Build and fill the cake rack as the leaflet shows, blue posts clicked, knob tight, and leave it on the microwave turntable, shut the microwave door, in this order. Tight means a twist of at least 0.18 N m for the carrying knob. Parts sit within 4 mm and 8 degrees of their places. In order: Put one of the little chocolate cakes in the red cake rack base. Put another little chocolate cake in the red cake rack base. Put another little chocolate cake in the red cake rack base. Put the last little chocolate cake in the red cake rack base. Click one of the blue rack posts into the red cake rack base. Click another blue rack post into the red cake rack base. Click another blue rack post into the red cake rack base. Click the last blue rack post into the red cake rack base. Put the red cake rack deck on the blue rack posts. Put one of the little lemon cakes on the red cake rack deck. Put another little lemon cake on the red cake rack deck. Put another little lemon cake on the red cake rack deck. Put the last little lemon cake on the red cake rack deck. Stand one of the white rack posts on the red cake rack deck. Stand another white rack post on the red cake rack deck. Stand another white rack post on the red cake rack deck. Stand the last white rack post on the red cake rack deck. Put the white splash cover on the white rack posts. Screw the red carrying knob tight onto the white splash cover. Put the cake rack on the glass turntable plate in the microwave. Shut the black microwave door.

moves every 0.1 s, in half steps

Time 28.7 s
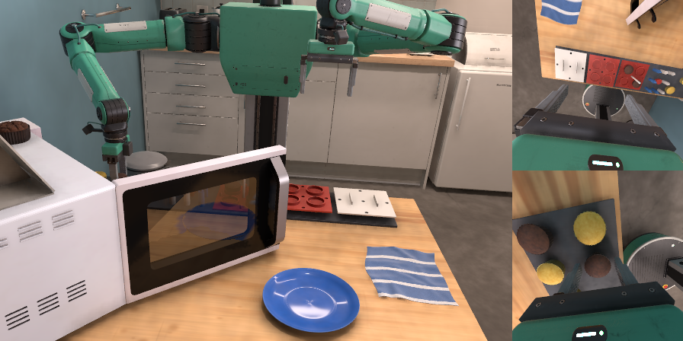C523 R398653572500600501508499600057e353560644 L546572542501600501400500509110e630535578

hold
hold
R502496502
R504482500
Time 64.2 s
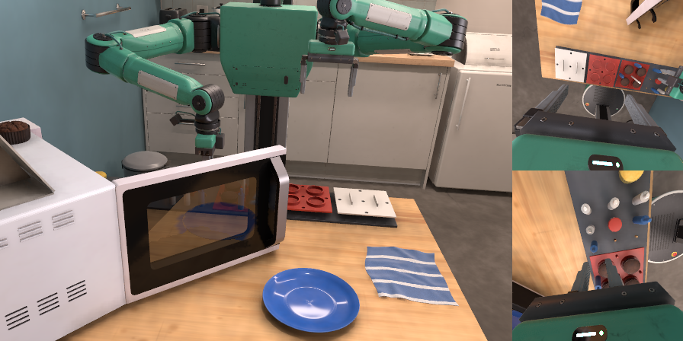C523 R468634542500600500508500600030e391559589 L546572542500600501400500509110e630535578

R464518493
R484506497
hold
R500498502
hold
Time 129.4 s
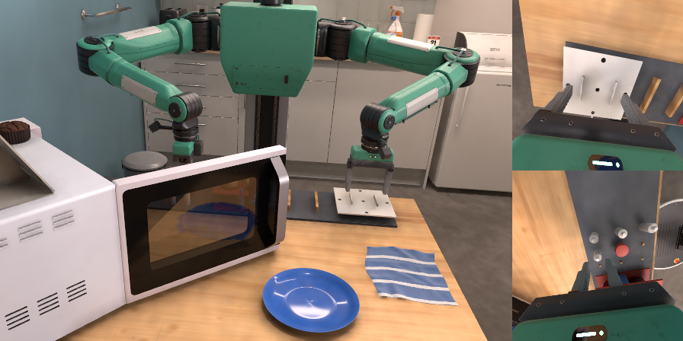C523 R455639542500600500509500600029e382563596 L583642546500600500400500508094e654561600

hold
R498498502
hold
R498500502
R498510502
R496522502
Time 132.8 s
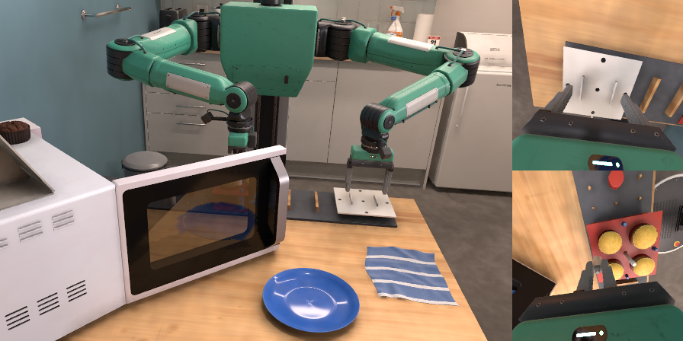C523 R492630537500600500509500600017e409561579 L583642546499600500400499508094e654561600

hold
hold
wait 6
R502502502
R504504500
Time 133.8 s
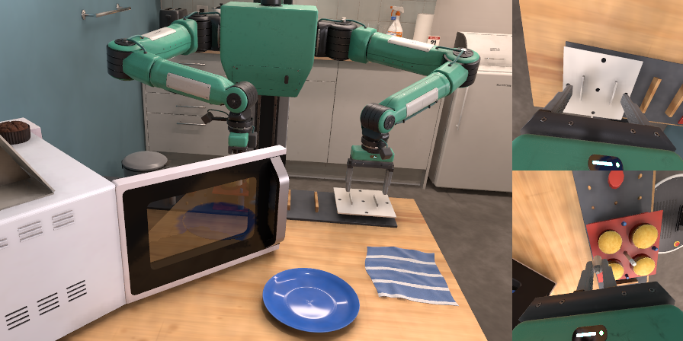C523 R492630537500600500509500600017e409561578 L583642546499600500400499508094e654561600

R506506500
R506506500
R504508502
R500508502
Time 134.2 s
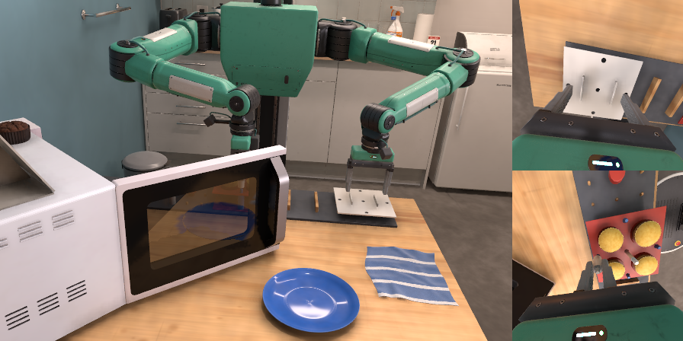C523 R493632537500600500509500600017e411562578 L583642546499600500400499508094e654561600

R498508502
R498508502
R498508502
R498510502
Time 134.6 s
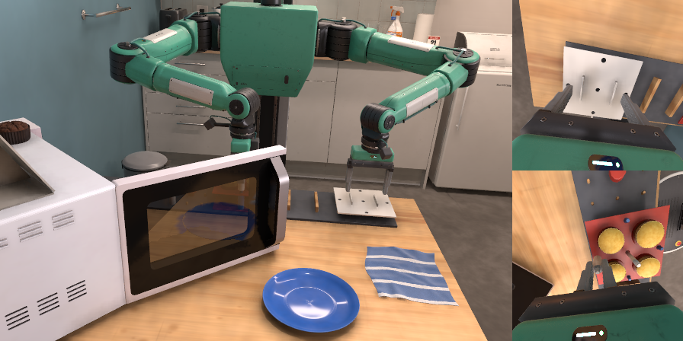C523 R493634537500600500509500600017e411563578 L583642546499600500400499508094e654561600

R498510502
R498510502
R498508502
R498508502
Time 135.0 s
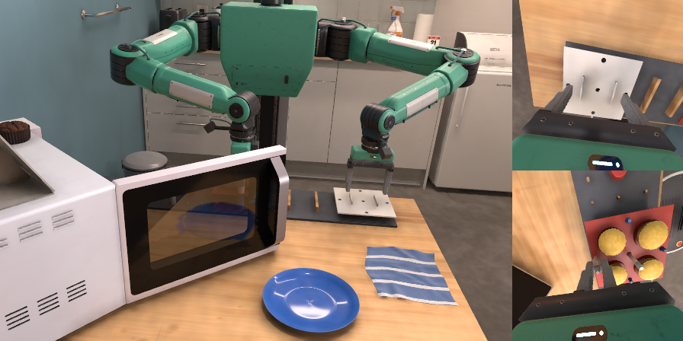C523 R493636537500600500509500600017e411564578 L583642546499600500400499508094e654561600

R498512502
R498498502
hold
hold
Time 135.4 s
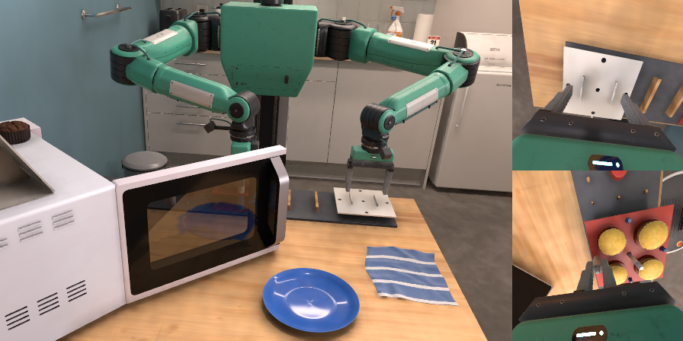C523 R493636536500600500509500600017e411564578 L583643545499600500400499508094e654561600

hold
hold
hold
R498498502502500500510
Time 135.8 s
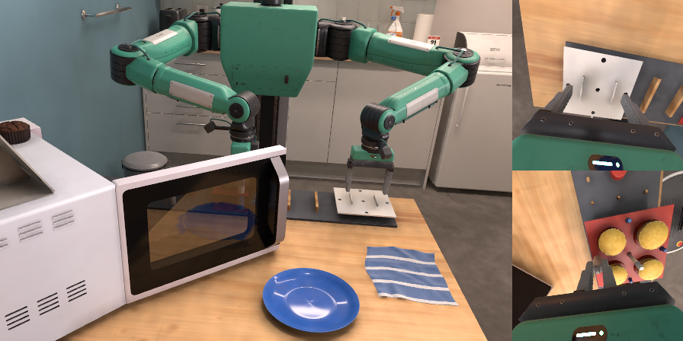C523 R493636537500600500509500600017e411564578 L583642546499600500400499508094e654561600

hold
hold
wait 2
R500486502
R496468502500500500503
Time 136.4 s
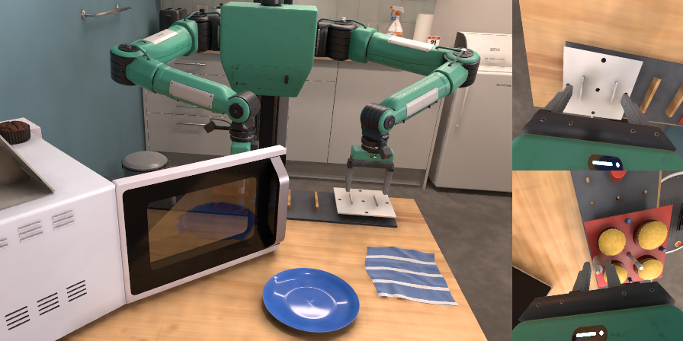C523 R493635537500600501509499600027e411564578 L583642546499600500400499508094e654561600

R478452511
R457448520
R429470531
R411500537
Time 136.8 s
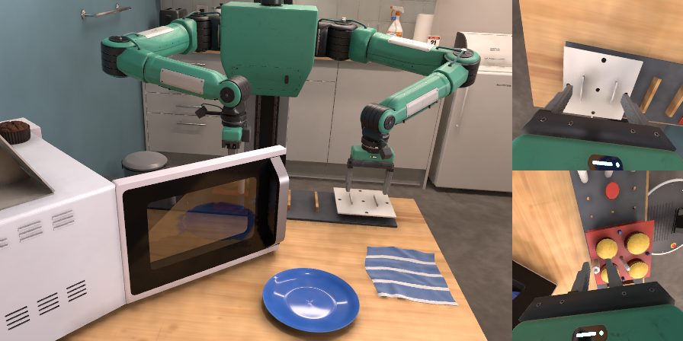C523 R485626540500600501509499600030e402559582 L583642546499600500400499508094e654561600

R405522539
R407528541500500500500
R407532541
R407532541
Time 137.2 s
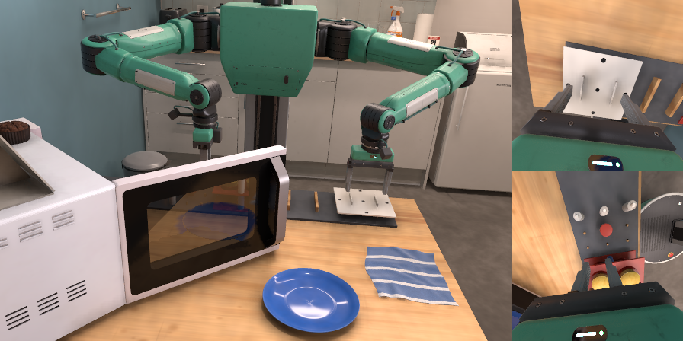C523 R465632549500600501509499600030e385562594 L583642546499600500400499508094e654561600

R409530539e436506560
R415528537e440498560
R435522528
R457514520
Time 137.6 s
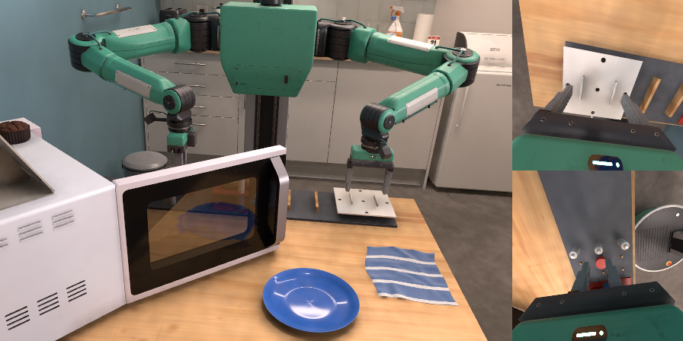C523 R448638556501600501509499600030e372562606 L582642546500600500400500508094e654561600

R478506511
hold
hold
hold
hold
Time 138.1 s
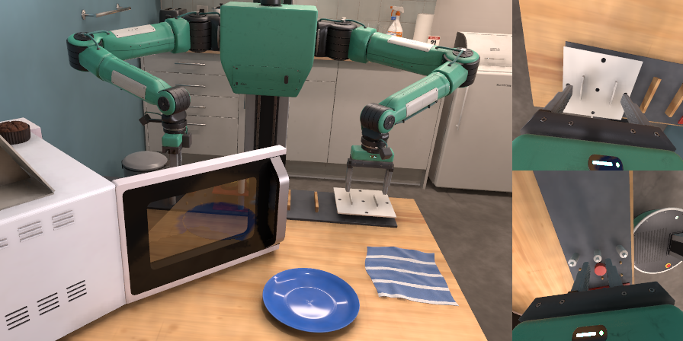C523 R445639557500600501509499600030e371562609 L583642546500600500400500508094e654561600

hold
hold
hold
R500500502
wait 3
R500510502
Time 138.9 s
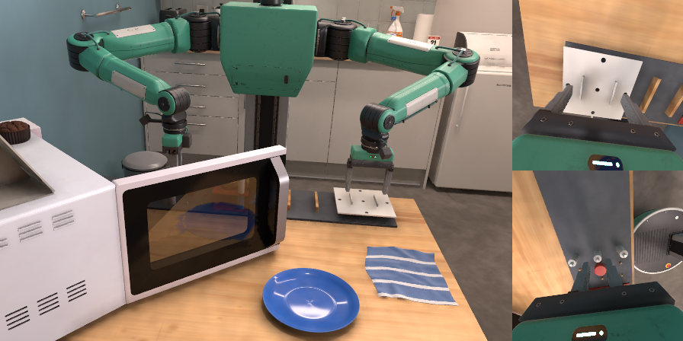C523 R445639557500600501509499600030e371562608 L583642546500600500400500508094e654561600

R500522502
R500534502498500500500
R500538502
R500536502
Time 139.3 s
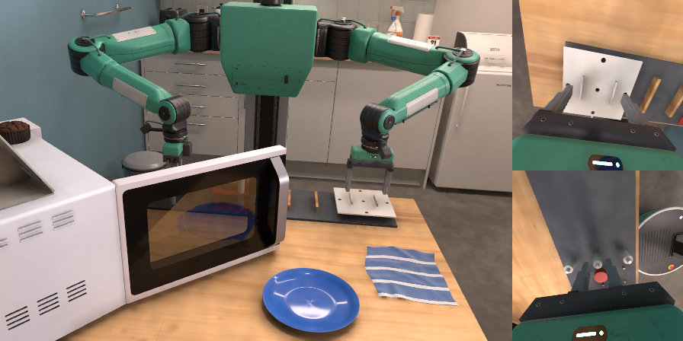C523 R445647557500600500509500600030e371565608 L583642546500600500400500508094e654561600

R500528502
R500516502
hold
hold
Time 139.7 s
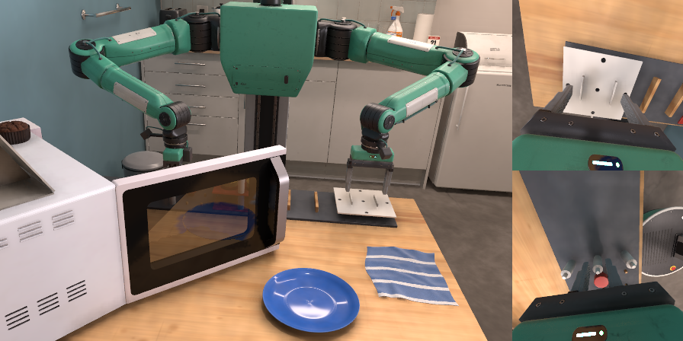C523 R446650557500600500509500600030e372567608 L583642546500600500400500508094e654561600

R500496502500500500470
hold
hold
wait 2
R500484502
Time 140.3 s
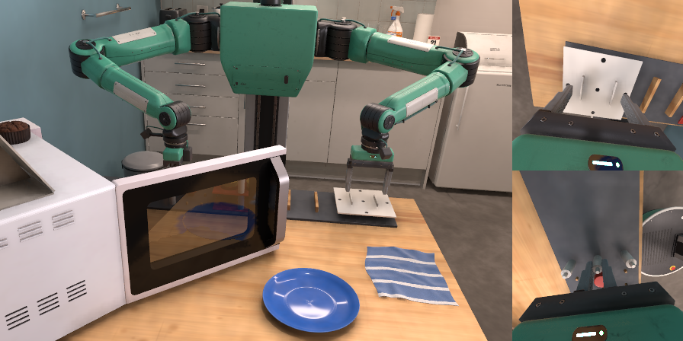C523 R446650557500600500509500600017e372567608 L583642546500600500400500508094e654561600

R502466502
R516442499
R536428499
R564430498e534474457
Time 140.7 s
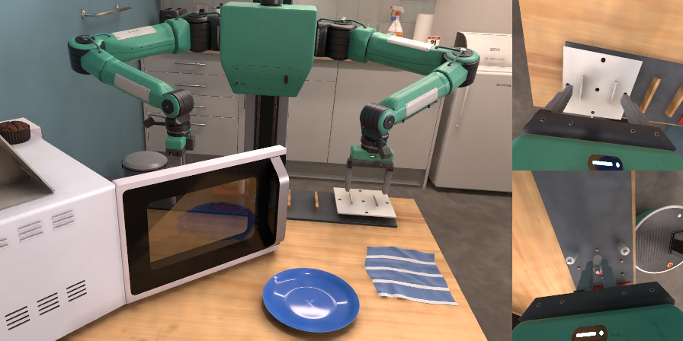C523 R449639557500600500509500600017e373563606 L582642546500600500400500508094e654561600

R584444497e552480442
R594452495e560482438
R594452495
R592452497
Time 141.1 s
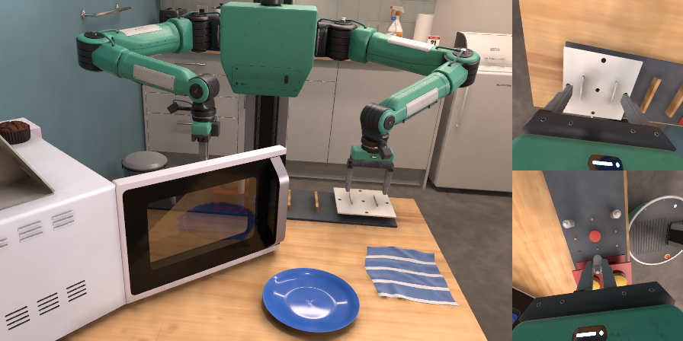C523 R468628555500600500509500600017e384559594 L583642545500600500400500508094e654561600

R592452497
R594454495
R596462495
R600480494
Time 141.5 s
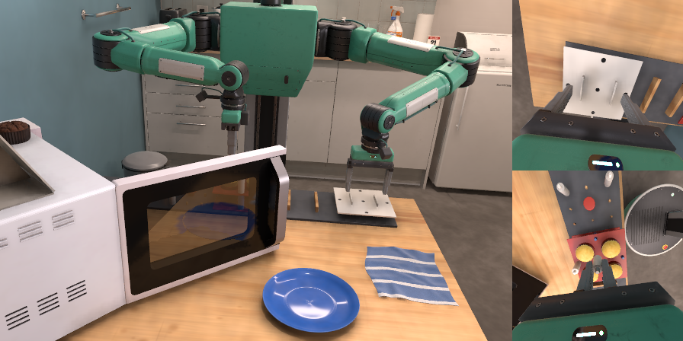C523 R489619554500600500509500600017e400556582 L583642546500600500400500508094e654561600

R598502496
R588530497
R572548497
R544550498
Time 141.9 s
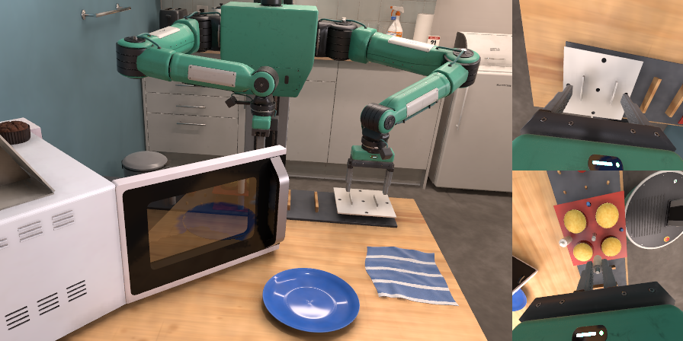C523 R508624552500600501509499600017e418560575 L583642546499600500400499508094e654561600

R518538499
R502520502
hold
hold
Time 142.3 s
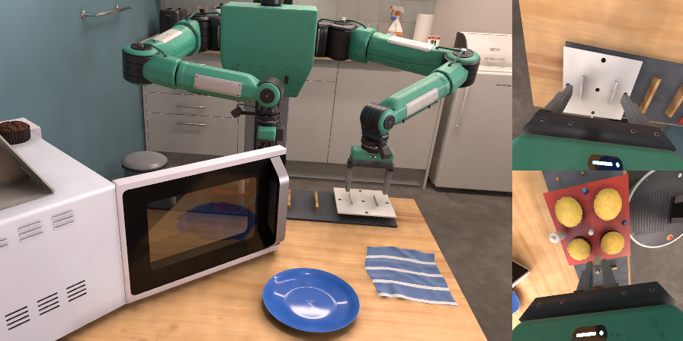C523 R511629552500600500509500600017e421563574 L583642546500600500400499508094e654561600

hold
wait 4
R500498502
R502502502498500500500
R504504502
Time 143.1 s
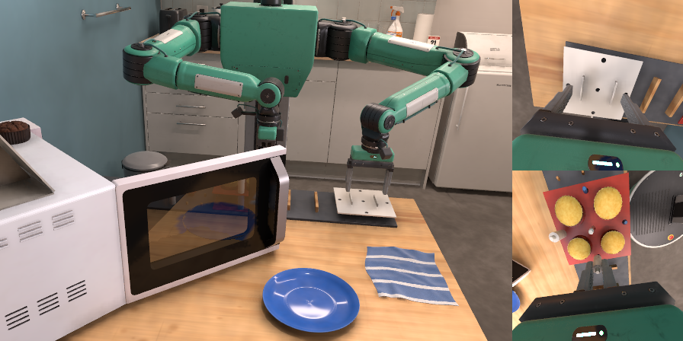C523 R511630552500600499509501600017e421563574 L583642546499600500400499508094e654561600

R504506502
R504506502
R504508502
R502508502
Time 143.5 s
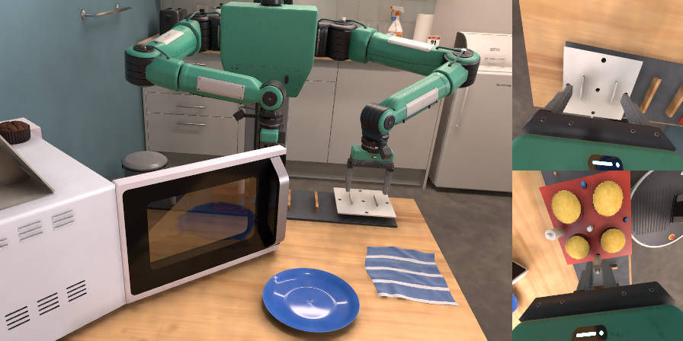C523 R512632552500600499509501600017e422564574 L583642546499600500400499508094e654561600

R500510502
R498510502
R498510502
R498508502
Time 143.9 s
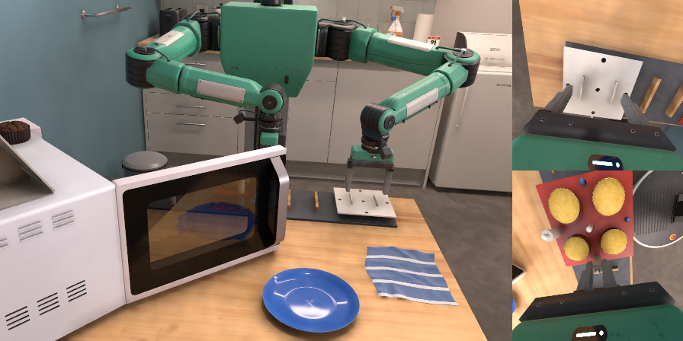C523 R512634552500600499509501600017e423565574 L583642546499600500400499508094e654561600

R498508502
R498508502
R498510502
R498510502
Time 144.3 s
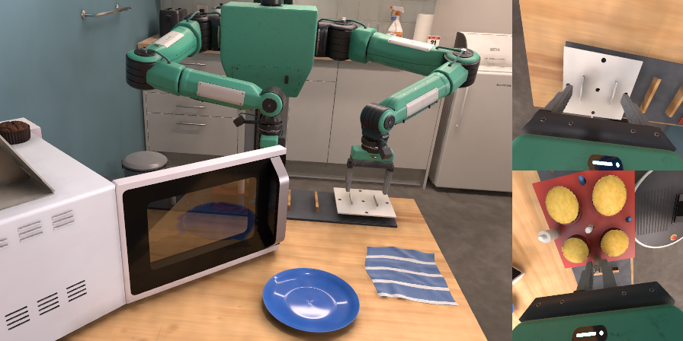C523 R512636552500600499509501600017e423566574 L583642546499600500400499508094e654561600

R498498502
hold
hold
hold
hold
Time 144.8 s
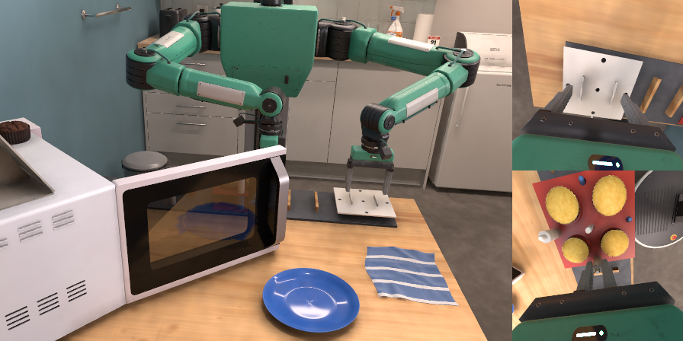C523 R512636552500600499509501600017e423566574 L583642546499600500400499508094e654561600

hold
R498498502500500500510
hold
hold
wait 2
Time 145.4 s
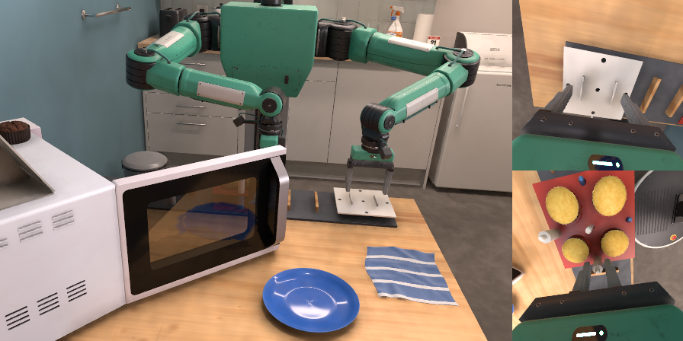C523 R512636552500600499509501600027e423566574 L583642546499600500400499508094e654561600

R498484502
R498466502
R478450509498500500503
R453442516
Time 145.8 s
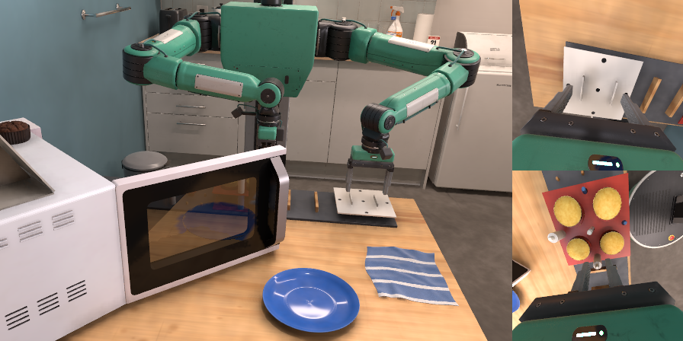C523 R509628553500600499509501600030e421563574 L583642545499600500400499508094e654561600

R423456523500500500500
R403480529
R393500532
R391510534
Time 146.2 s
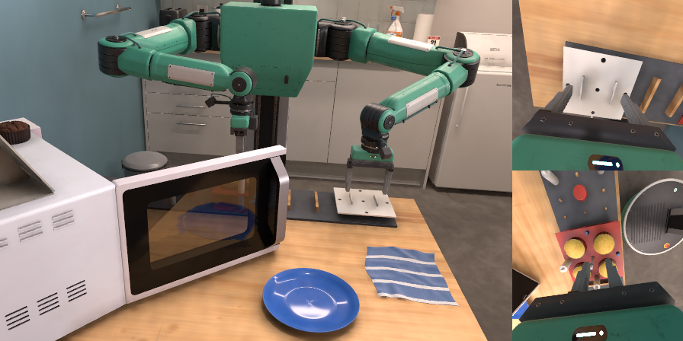C523 R489625559500600499509501600030e402560582 L583642546499600500400499508094e654561600

R393520534
R395528532
R397536532
R399538532e424504569
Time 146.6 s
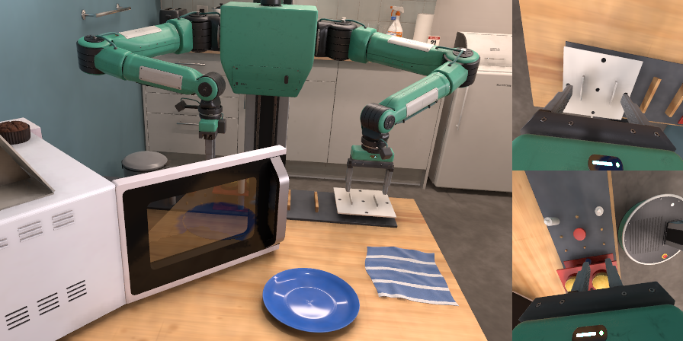C523 R467632566500600499508501600030e382562596 L583642546499600500400499508094e654561600

R399536530
R403534529
R423528525502500500500
R449518518
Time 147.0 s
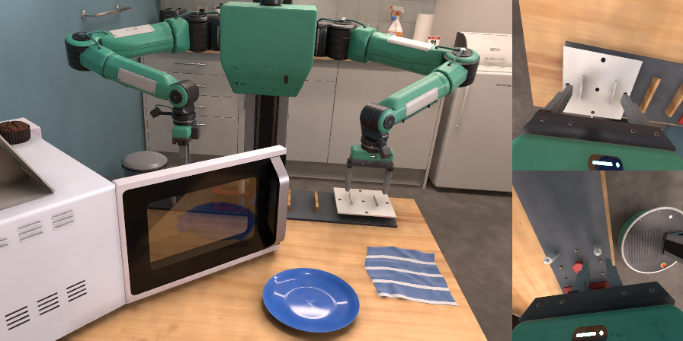C523 R449638571500600500508500600030e368563611 L582642546500600500400500508094e654561600

R474510509
R490504504
hold
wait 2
R500508502
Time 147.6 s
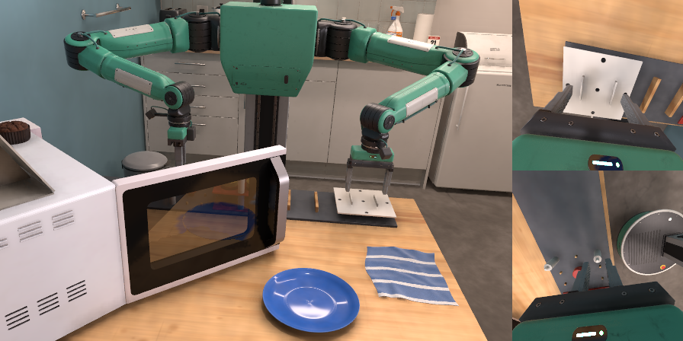C523 R446639572500600500509500600030e366563615 L583642546500600500400500508094e654561600

R500522502
R500534500
R500536500
R500534502
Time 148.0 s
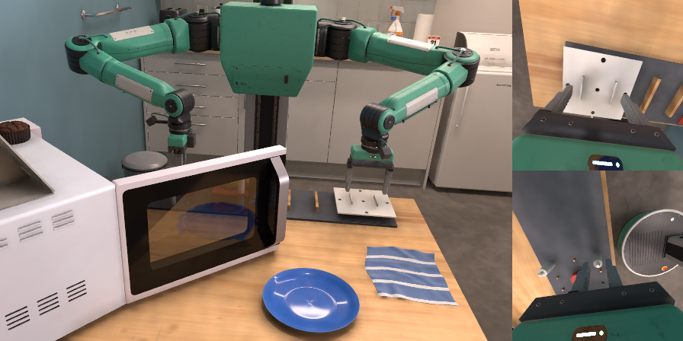C523 R447646572500600500508500600030e367566614 L583642546500600500400500508094e654561600

R500526502
R500514502
hold
hold
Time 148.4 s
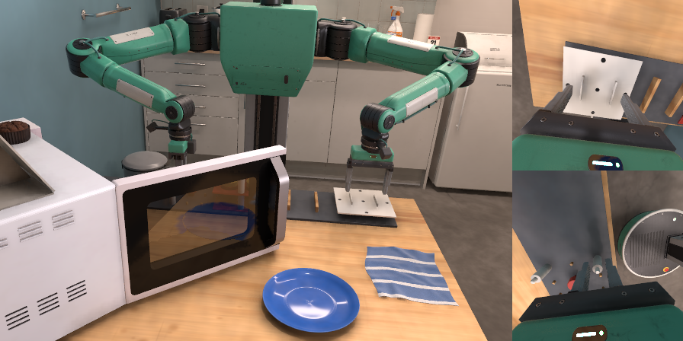C523 R447650572500600500508500600030e368568614 L583642546500600500400500508094e654561600

R500498500500500500470
hold
hold
hold
R500496502
